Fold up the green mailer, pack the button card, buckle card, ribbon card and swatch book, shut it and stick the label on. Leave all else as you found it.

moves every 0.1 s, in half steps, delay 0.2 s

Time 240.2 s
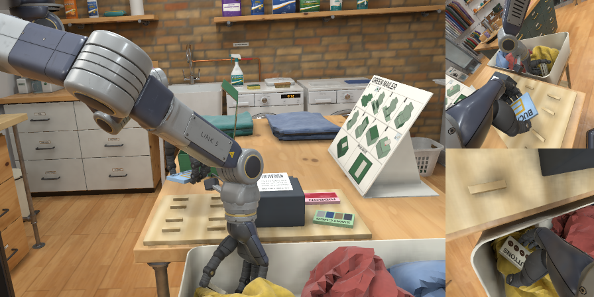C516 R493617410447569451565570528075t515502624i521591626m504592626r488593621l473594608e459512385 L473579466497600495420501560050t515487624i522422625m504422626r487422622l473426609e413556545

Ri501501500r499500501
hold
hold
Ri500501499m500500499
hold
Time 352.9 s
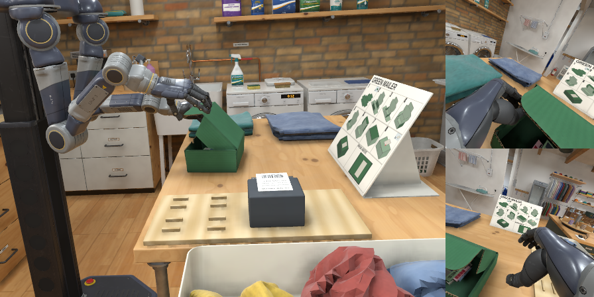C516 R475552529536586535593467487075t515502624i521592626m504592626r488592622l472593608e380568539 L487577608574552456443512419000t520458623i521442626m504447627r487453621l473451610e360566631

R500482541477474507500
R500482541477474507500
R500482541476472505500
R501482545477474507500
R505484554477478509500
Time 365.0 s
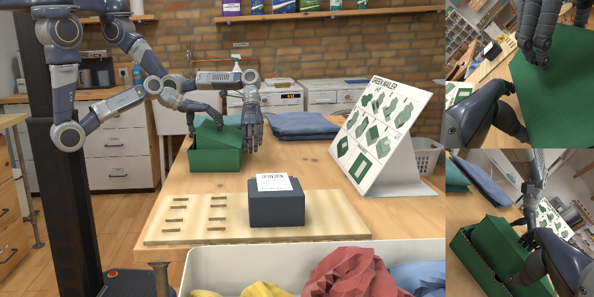C516 R483581579533594494593469519073t516501624i521590625m504587625r488582622l473585609e378568538 L517595582500600500510500599096t515512623i521395624m504394625r487393622l472395602e450546628

hold
Rt498504500
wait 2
Li501498499
Lt501501499
Lt501500499
hold
Lt500500501
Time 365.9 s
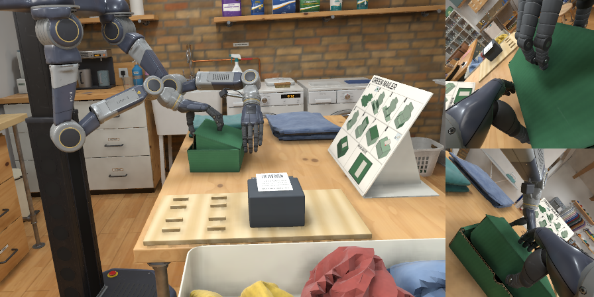C516 R483581579534594494593468519073t516500624i521589625m504587625r488582622l473585609e378568538 L517595582500600500510500600096t515512623i521394624m504394625r487393622l472395602e450546628

hold
Lt500499501
Lt500499500
Li502500500
Li502501500
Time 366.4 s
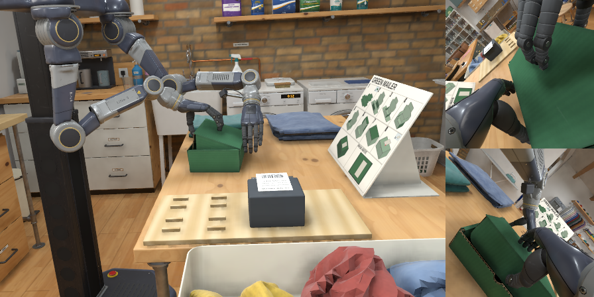C516 R483581579534594494593468519073t516500624i521589625m504587625r488582622l473585609e378568538 L517595582500600500510500600096t515512623i521394624m504394625r487393622l472395602e450546628

Li501502500
Lt501501500i501503501
Li501505502
Li501506502
Lt501499500
hold
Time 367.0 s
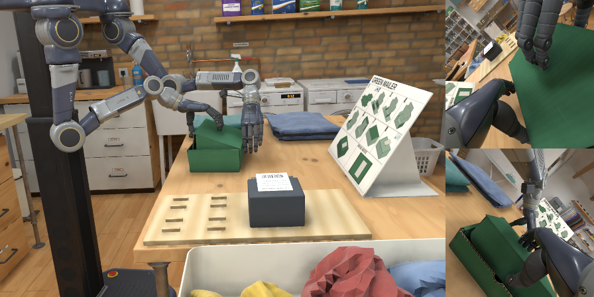C516 R483581579534594494593468519073t516500624i521589625m504587625r488582622l473585609e378568538 L517595581500600500510500600096t515512623i521398625m504394625r487393622l472395602e450546628

hold
Lt500499499
hold
Lt500500501
Li501503501
Lt500501501
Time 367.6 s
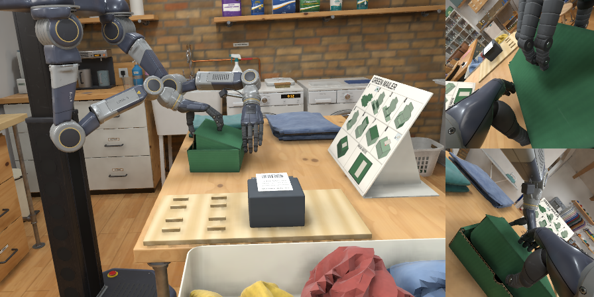C516 R483581579534594494593468519073t516501624i521589625m504587625r488582622l473585609e378568538 L517595581500600500510500600096t516510622i521401626m504394625r487393622l472395602e450546628

Lt500501500
Li501503500
R495498495501498506500 Li501502500
R490496490502496512500 Li501502501
R487496486503496516500 Li500502501
R487496486502498518500 Li500502501
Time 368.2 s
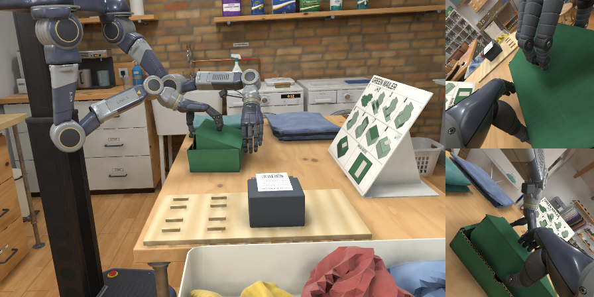C516 R482581579532595495593470519073t516501624i521590625m504587625r488582622l473585609e378568539 L517595581500600500510500600096t515512623i521405626m504394625r487393622l472395602e450546628

R490498490502498520500 Li500499499
R495500495503500524500t500503500m500499500 L498498500500500500500i500492498
R495502497503500524500t500499500i500501500m500502500r500510500l500505500 Li500490497
R494504499503500524500t500497500m500503500l500507499 Li500492498
R490510500503500526500 Li500496499
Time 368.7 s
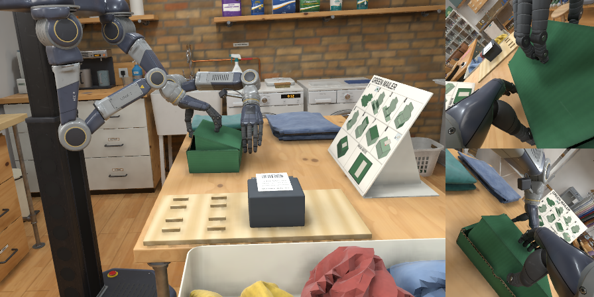C516 R480579576515599498597485521071t515504624i521591625m504589625r488582622l473585609e383568543 L516595582500600500510500599096t515512623i521403626m504394625r487393622l472395602e450547628

R486516503503500524500l500504499
R484522503501500516500m500500501l500502500
R486522503502500508500l500501500
R490520502m501497501
R494516501m501495500l500501500
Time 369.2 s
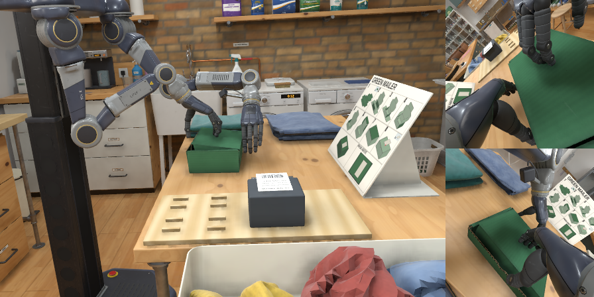C516 R477582576497600501598503520077t515501624i521592625m503595625r488592622l473594608e389568548 L517595581500600500510500599096t515512623i521395624m504394625r487393622l472395602e450546628

hold
Rm501495500
Rm501496501
hold
Rm500496501
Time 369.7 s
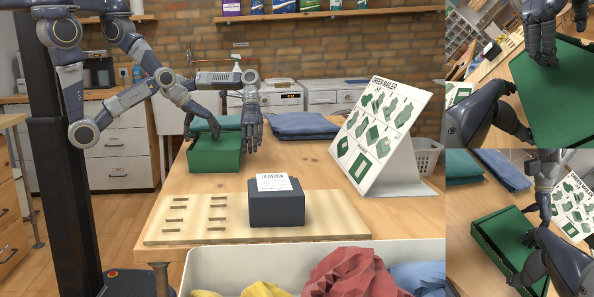C516 R476585577496600501598504520076t515501624i521592625m504592625r488592622l473592608e388568547 L516595581500600500510500599096t515512623i521395624m504394625r487393622l472395602e450546628

L498498500
L498496500
R496482501 L505464507496500501500
R496454501 L514422518492498500500
R499436496m500501499 L516404527490496500500
R498436488500502498500m500503499 L509406537490494502500e515486503
R497446474499506494500 L490422555490486500500
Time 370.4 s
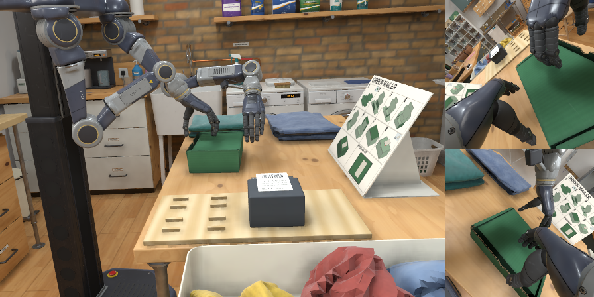C516 R476578576495600501598504520074t515501624i521592625m504589626r488592622l473592608e390568549 L519584584500600496509504599096t515512623i521395624m504394625r487393622l472395602e451545629

R498456458498510492500 L470442573492476500500
R496466448500512492500 L455458582494470499500
R497476442500512490500 L448468586496468499500
R498480439498512490500 L446476586496468499500
R498480439500514490500 L448478586496468499500
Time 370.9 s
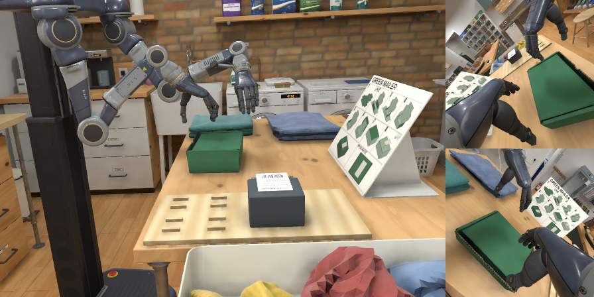C516 R476566566502600501599498512075t515501624i521592625m504592625r488592622l473592608e394567551 L513566602503599488489513599096t515512623i521395624m504394625r487393622l472395602e446551633

R498480439500514490500 L448478586494468501500
R498480439498514488500 L446476586494468501500
R498480439498514488500 L446476588496468499500
R496482440500512490500 L448476588496468499500
R498482439500512490500 L448474586494468499500
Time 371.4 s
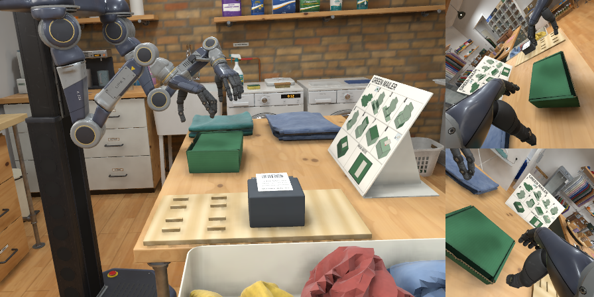C516 R477560549512599499599488499076t515501624i521592625m504592625r488592622l473592608e391568548 L499559626509598484460518590096t515512623i521395624m504394625r487393622l472395602e432561639

R501480441500514488500 L448474586494468499500e478508525
R501480441500514488500 L448476588496468501500e472510542
R499482441498512490500 L450478585496468501500e464510554
R497488462499508494500 L466486556496478499500e473508538
R497494486 L485496519
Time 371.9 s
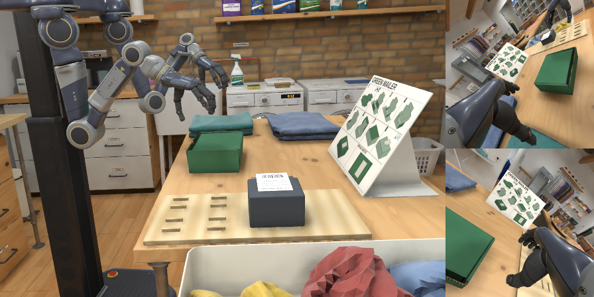C516 R477555532522597497597477487076t515501624i521592625m504592625r488592622l473592608e390568547 L485552650516597483435523572096t515512623i521395624m504394625r487393622l472395602e424564647

hold
hold
hold
hold
B500499503
